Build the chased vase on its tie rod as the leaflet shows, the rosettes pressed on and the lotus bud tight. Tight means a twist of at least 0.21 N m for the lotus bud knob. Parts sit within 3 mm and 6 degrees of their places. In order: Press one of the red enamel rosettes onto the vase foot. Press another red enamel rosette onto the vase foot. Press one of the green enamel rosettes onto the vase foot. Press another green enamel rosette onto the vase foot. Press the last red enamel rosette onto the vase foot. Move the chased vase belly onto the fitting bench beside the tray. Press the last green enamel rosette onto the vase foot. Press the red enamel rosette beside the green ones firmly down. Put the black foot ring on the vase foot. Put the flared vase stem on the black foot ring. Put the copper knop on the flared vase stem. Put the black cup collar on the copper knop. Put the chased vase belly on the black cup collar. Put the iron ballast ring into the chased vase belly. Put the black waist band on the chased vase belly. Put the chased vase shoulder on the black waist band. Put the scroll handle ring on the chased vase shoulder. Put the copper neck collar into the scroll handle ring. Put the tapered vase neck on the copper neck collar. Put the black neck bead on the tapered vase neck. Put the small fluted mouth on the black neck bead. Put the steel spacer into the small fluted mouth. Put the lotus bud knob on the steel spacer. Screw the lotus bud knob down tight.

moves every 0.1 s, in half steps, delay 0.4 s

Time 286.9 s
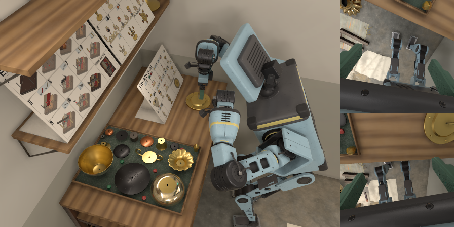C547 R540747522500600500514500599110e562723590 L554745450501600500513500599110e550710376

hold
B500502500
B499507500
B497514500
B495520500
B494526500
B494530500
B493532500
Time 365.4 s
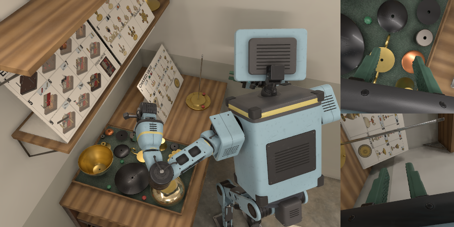C547 R583757566406503535497400501029e699798545 L454780472467594506519500598055e490744395

L462540469500474500495e502506496
L464542471500474500500
L465540472501474502496
L469538474500478500500
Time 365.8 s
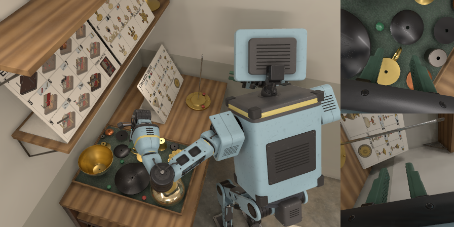C547 R583757566406503535497400501029e699798545 L447787466467594500501500600044e491744394

L473530478500482500500
L480522486501486502500
L488514489500490500500
L495506494
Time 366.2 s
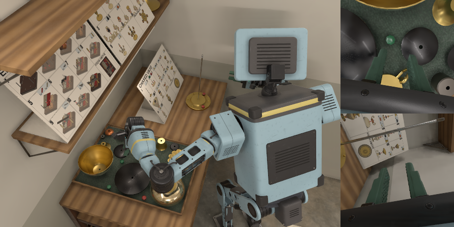C547 R583757566406503535497400501029e699798544 L438798459467594493479500598035e491745394

L499502498500498500503
hold
L500500500500500500495
hold
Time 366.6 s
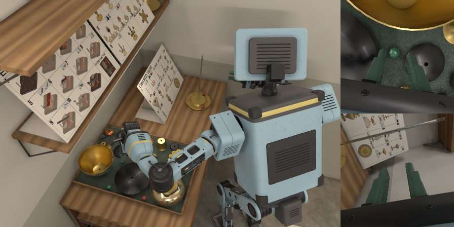C547 R583757566406503535497400501029e699798544 L434802456468594490470500595035e490744394

hold
L498504501
L497508500
L496514498
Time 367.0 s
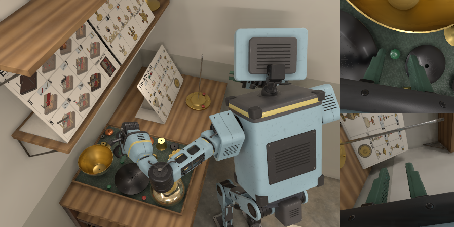C547 R583757566406503535497400501029e699798544 L434802456468594490470500595033e490744394

L496518498
L496522498
L497524500498502501500e500508500
L497524500
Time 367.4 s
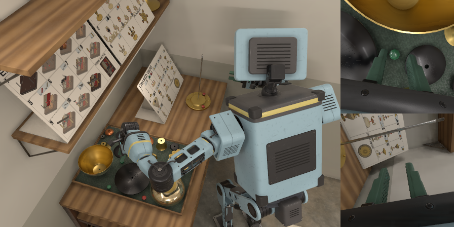C547 R583757566406503535497400501029e699798544 L434803456468594490470500595033e490744395

L498520501
L500514500
L500510500
hold
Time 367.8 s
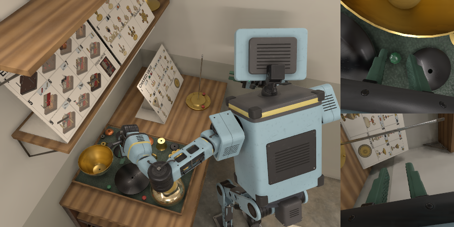C547 R583757566406503535497400501029e699798545 L433808455468594490470500596033e490745395

hold
hold
L500506500
hold
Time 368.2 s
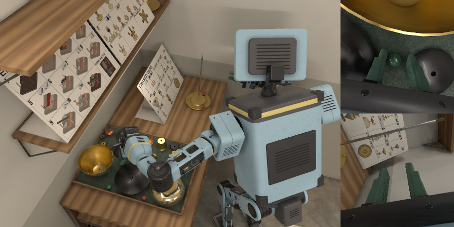C547 R584757566406503535497400501029e699798545 L433810455468594490471500596033e489745396

L500508500
L500510500
L500502500
hold
hold
L500502500500500500500
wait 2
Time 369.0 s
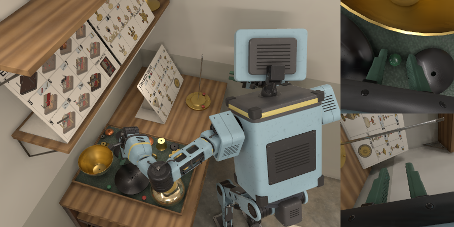C547 R583757566406503535497400501029e699798545 L433810456468594490470500596032e489745396

L502500499500500500493
hold
L500498497
L500498497
L502500496
hold
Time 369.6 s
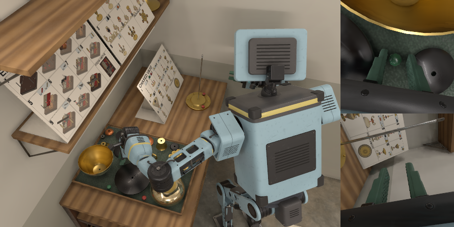C547 R583757566406503535497400501029e699798545 L433811455467594490470499596026e490745395

L502502499
L500504500
L500504500
L500504500
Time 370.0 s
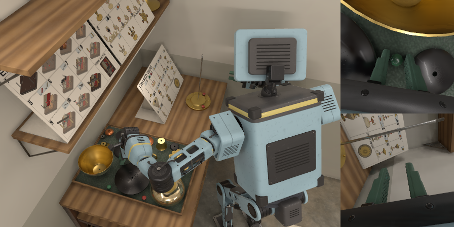C547 R583757566406503535497400501029e699798545 L433810455467594490470499596026e490745395

L500504500
hold
L498504501
hold
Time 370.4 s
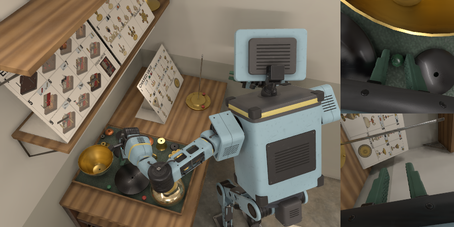C547 R583757566406503535497400501029e699798545 L433811455467594490470500596026e490745395

L500504500
L502504499
L502504499
hold
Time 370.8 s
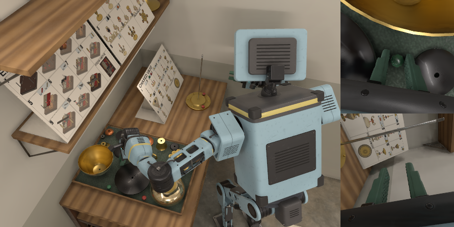C547 R583757566406503535497400501029e699798545 L433812455467594490470499596026e490745395

L502506499
L502508499
L500500500
hold
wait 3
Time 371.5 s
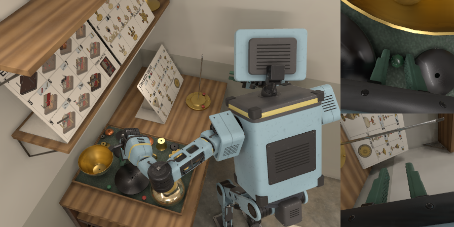C547 R584757566406503535497400501029e699798545 L433812455467594490470499596025e490745395

hold
L500498500
L500498500500500500474
L500498500
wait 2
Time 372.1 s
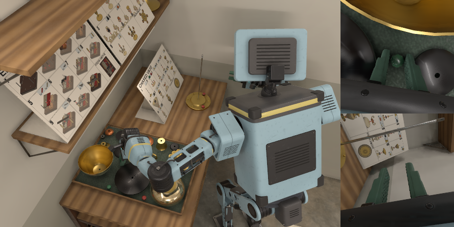C547 R583757566406503535497400501029e699798545 L433812455467594490470500596026e490745395

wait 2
L502486499
L502470499
L504454502
L507444502
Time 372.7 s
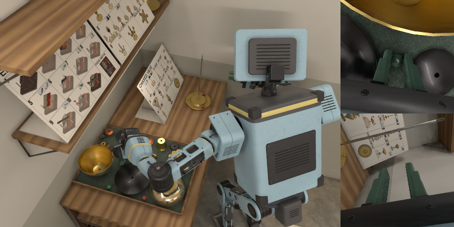C547 R583757566406503535497400501029e699798545 L433812455467594490470500596020e490745395

L511442504499506498500
L518448508499514498500e508504491
L526456517500522500500
L537460526500528500500
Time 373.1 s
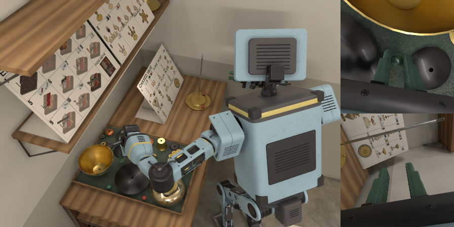C547 R583757566406503535497400501029e699798545 L434803455467594491471499596020e491744394

L547464536499530498500
L557468543500530497500
L562472549502532499500e495504507
L563476551500532500500
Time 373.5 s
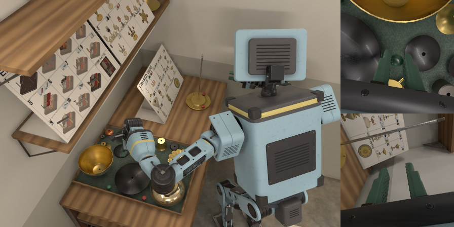C547 R583757566406503535497400501029e699798545 L440792458467594495486500599020e492744392

L565480552500532500500
L565484552500530497500
L563492554500530497500e480502523
L559496552500532500500
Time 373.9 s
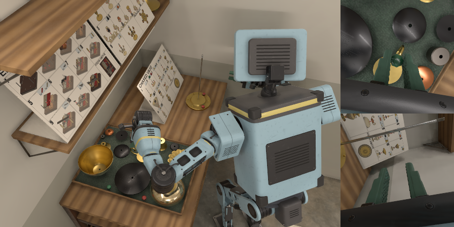C547 R583757566406503535497400501029e699799545 L453786469467594503509500600020e491744393

L556500549500532500500
L556502549500532500500
L556502552502530499500
L556504555502530499500
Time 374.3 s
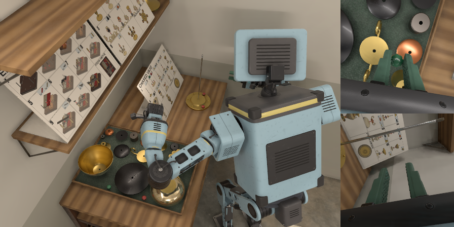C547 R583756566406503535497400501029e699798545 L466783480469594511532500595020e487744398

L556506555500532500500
L556506555500532500500
L555506556500532500500
L555506556500532500500
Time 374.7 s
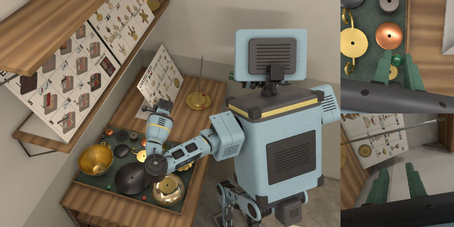C547 R583757566406503535497400501029e699798545 L478784491472594518553500585020e482742406

L556508557502530499500
L556508557502530499500
L554508559500532500500
L553508557500532500500
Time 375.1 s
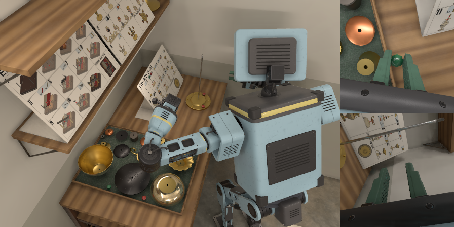C547 R583757566406503535497400501029e699798545 L491785503477594524572500569020e476741418

Re500500500 L553510560500532500500e488496574
L552510559502530499500
L549510558502528499500
L549516558500528500500
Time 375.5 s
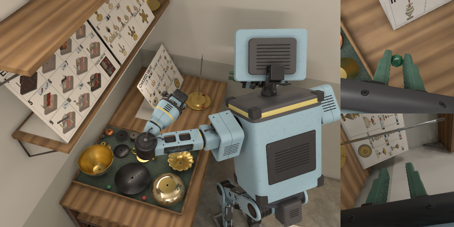C547 R583757566406503535497400501029e699798545 L502787516484594528586500550020e472741434

L547520560500528500500
L544522560500528500500
L543526561502528499500e511504567
L543528561502526499500
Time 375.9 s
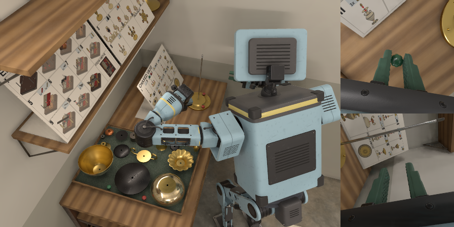C547 R583757566406503535497400501029e699798545 L513790529491594531595500530020e471741451

L544532562502526499500
L543536561500526500500
L536530553501524502500
L528526544501520502500
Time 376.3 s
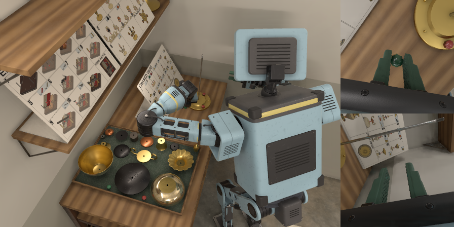C547 R583756566406503535497400501029e699798544 L523795543498594533600499510020e473742466

L521518532502514499500
L516512521502510499500e509500522
L509506511
hold
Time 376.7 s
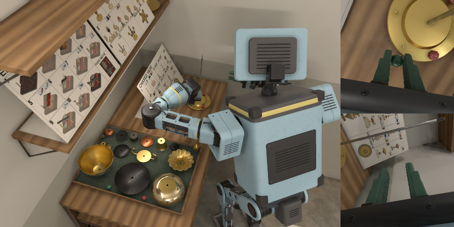C547 R583757566406503535497400501029e699798544 L531803554503594533600500492020e478746479

hold
hold
hold
L500504500
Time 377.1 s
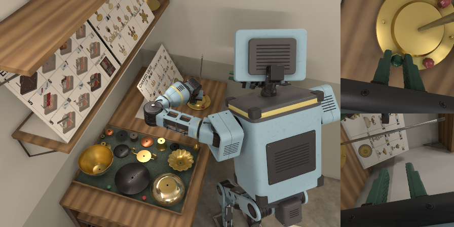C547 R583757566406503535497400501029e699798545 L533804557505594533599499487020e479746482

L498508501
L498512501
L500512500
L500512500
L500512500
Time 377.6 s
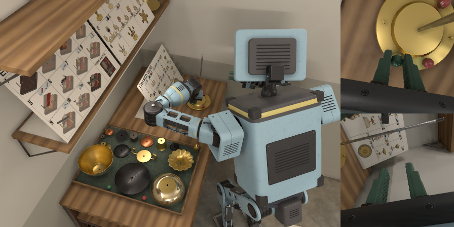C547 R583757566406503535497400501029e699798545 L533805557505594533599499487020e479747482

L498510501
hold
L500504500
hold
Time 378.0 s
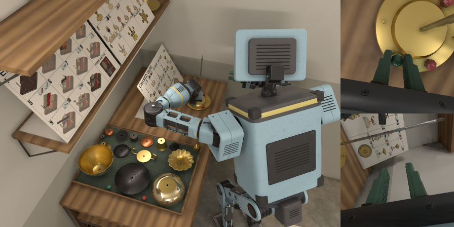C547 R583757566406503535497400501029e699798545 L533807558505594533599499487020e479748482

L500504500
hold
L500504500
hold
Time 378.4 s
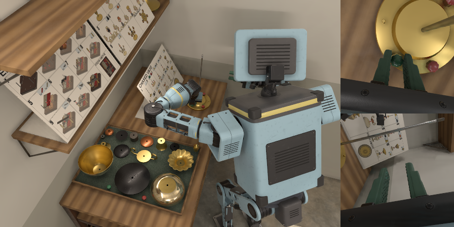C547 R583757566406503535497400501029e699798545 L533809558505594533599499487020e479748482

L500504500
L500504500
L500504500
hold
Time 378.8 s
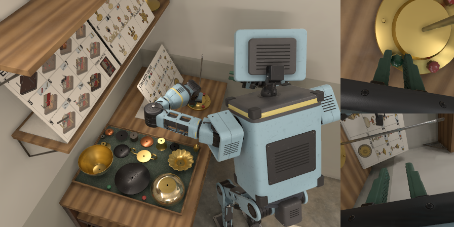C547 R583757566406503535497400501029e699798545 L533810558505594533599499487020e479749482

L500502500
L500504500
L500504500
L500504500
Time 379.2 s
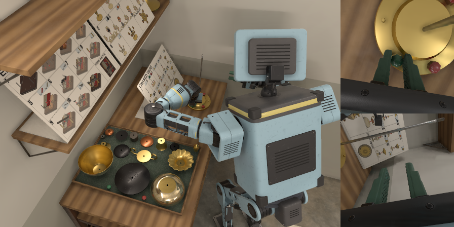C547 R583757566406503535497400501029e699798545 L533810558505594533599499487020e479749482

hold
L500506500
L500500500
hold
hold
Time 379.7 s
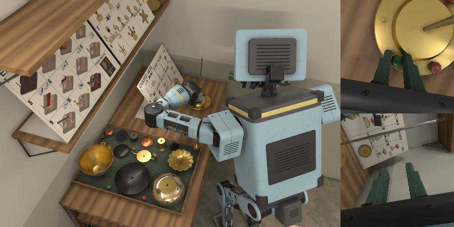C547 R583757566406503535497400501029e699798545 L533811558505594533599499487020e479749482

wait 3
L500504500
L500506500
L500508500
L499508498
L499510498
hold
